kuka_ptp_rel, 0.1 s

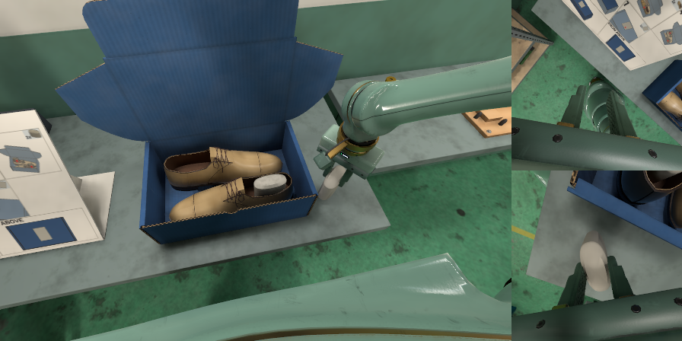R joints 101 57 -121 125 99 -79 -35, 362 -252 82, 0 0 -100, 79 61 0, 30. L joints 58 132 -36 131 151 -98 -109, 235 456 357, 17 1 -99, 49 -87 8, 30. Torso joints 376. Base. Head -12 57. Camera 122 -14 549, 53 -11 -84, -20 -98 0

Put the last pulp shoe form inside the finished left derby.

R: PTP_REL {A1 2.68, A2 0.79, A3 0.56, A4 1.29, A5 3.09, A6 -2.00, A7 0.30}
R: GRIP(25.9)
L: PTP_REL {A1 -0.07, A2 0.03, A3 0.16, A4 -0.07, A5 0.13, A6 -0.07, A7 0.01}
